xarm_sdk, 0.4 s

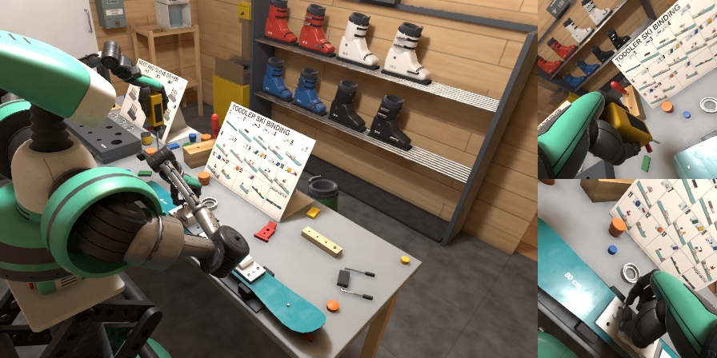R 377 92 75, -14 -4 -99, 97 19 -15, 0, tips 17 39 107, 19 58 107, 7 44 67, -10 41 60, -21 40 54. L 432 302 311, 0 1 -100, -100 1 0, 36, tips 15 -21 125, 21 -72 125, 4 -71 125, -12 -63 121, -28 -68 109. Base. Camera -129 -750 817, 61 57 -55, 70 -71 5
right.set_servo_cartesian([377.4, 91.9, 75.3, -171.6, 0.7, 101.0])
right.set_gripper_position(0)
right.move_thumb(17.5, 38.7, 106.5)
right.move_index(18.8, 57.5, 106.8)
right.move_middle(6.7, 43.5, 67.4)
right.move_ring(-9.6, 41.2, 59.6)
right.move_little(-21.1, 40.0, 54.1)
left.set_servo_cartesian([431.7, 301.9, 311.3, -179.9, 0.6, -90.3])
left.set_gripper_position(316)
left.move_thumb(15.0, -20.8, 124.5)
left.move_index(21.0, -71.7, 125.2)
left.move_middle(3.8, -71.4, 125.4)
left.move_ring(-12.0, -62.5, 120.9)
left.move_little(-27.8, -67.6, 109.5)
base.move(0.0, 0.0, 0.0)

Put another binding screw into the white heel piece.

right.set_servo_cartesian([378.0, 90.8, 74.0, -171.6, 0.6, 101.0])
right.move_thumb(17.5, 41.0, 105.5)
right.move_index(19.0, 56.2, 106.1)
right.move_middle(6.7, 43.5, 67.5)
right.move_ring(-9.7, 41.2, 59.7)
right.move_little(-20.7, 39.9, 54.0)
left.set_servo_cartesian([431.6, 301.6, 312.4, -179.9, 0.6, -90.3])
left.set_gripper_position(185)
left.move_thumb(18.5, -56.5, 111.6)
left.move_index(20.8, -48.9, 117.4)
left.move_middle(4.2, -58.6, 120.7)
left.move_ring(-11.8, -62.2, 120.9)
left.move_little(-27.7, -67.5, 109.4)
